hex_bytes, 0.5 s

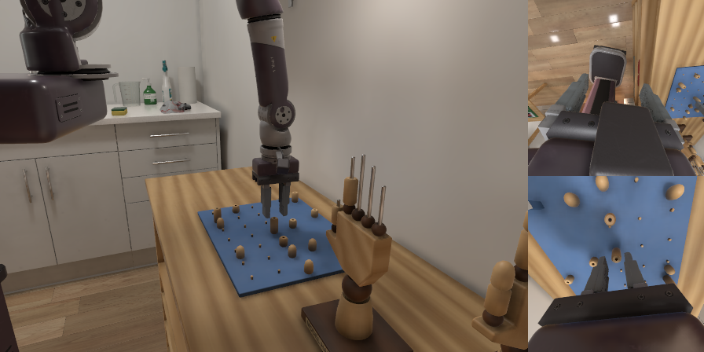R 24 327 748, -1 100 0, -95 -1 -31, 31. L -470 119 868, 0 100 0, 100 0 8, 94. Base. Camera 394, 0 31 95, 100 0 0

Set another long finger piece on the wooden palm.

7F08019BB800800800AC1800800800800800800000800800800
